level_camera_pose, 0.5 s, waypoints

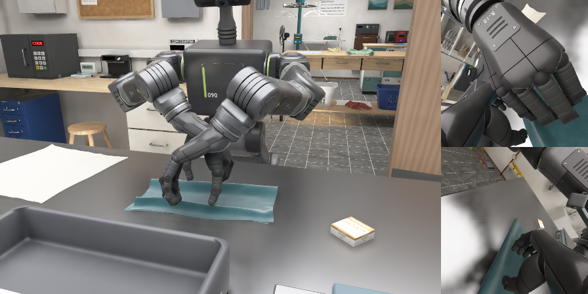R -35 302 678, -4 98 -20, 98 0 -18, 52, tips 15 13 124, 21 80 125, 4 80 125, -12 81 122, -27 83 109. L -52 304 584, -4 98 -20, 98 0 -18, 52, tips 15 -13 124, 21 -80 125, 4 -81 125, -12 -81 122, -27 -83 109. Camera 340, 0 33 94, 100 1 0
R491575420496598480598500482052t500500500i500500500m500500500r500500500l500500500 L487576396496598480598500482052t500500500i500500500m500500500r500500500l500500500

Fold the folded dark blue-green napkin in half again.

R491581420496598480598500482052l500501500 L487581396496598480598500482053l500499501
